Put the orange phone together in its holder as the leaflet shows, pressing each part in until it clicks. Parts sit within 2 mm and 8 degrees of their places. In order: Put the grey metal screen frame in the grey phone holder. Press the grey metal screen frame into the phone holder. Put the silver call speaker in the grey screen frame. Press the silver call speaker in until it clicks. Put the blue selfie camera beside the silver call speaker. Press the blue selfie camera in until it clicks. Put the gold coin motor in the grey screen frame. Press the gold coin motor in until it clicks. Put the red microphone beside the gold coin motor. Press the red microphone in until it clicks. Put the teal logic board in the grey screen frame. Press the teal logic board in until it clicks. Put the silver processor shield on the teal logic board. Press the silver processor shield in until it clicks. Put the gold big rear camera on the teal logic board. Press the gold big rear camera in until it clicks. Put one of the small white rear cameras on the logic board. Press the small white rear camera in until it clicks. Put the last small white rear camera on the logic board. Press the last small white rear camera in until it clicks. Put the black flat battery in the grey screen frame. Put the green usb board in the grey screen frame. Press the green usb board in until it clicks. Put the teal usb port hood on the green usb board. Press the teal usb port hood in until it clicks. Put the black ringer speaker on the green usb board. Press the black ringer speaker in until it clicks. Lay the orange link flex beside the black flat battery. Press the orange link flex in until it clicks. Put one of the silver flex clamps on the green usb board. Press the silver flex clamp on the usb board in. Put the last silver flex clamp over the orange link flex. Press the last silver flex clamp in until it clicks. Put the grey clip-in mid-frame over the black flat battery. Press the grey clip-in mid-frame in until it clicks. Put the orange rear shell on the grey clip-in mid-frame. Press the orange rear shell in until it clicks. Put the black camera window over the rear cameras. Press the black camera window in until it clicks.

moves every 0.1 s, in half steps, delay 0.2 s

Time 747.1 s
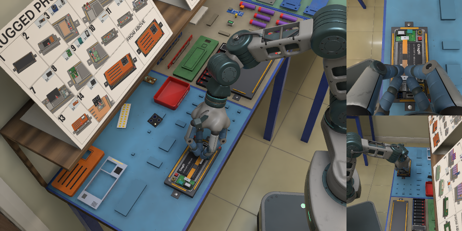C554 R503754398475587457470536588013t500487657i513500655m500519658r482500658e581668425

R500504500
R500504500
R500504500
hold
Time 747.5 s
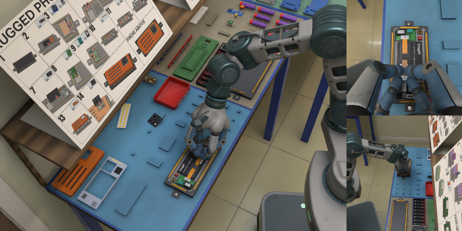C554 R503755398475587457470535588013t500487657i513500655m500519658r482500658e581668425

R500504500500498500500
R499504498
R499506498500500500500
hold
